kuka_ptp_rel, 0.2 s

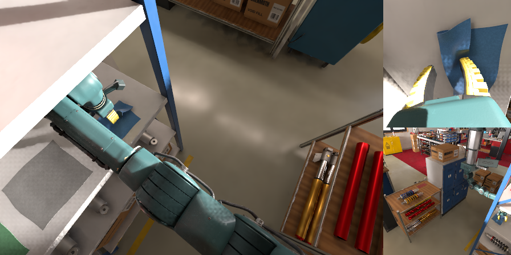R joints 5 44 35 22 1 -84 86, 622 -115 968, 30 -1 -95, -95 2 -30, 55. Torso joints 320. Base. Camera 228 -48 1492, 18 -31 -93, -86 -51 0

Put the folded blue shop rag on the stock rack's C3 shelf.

PTP_REL {A1 0.16, A2 -11.47, A3 8.88, A4 7.86, A5 0.53, A6 1.09, A7 -0.06}
GRIP(59.7)
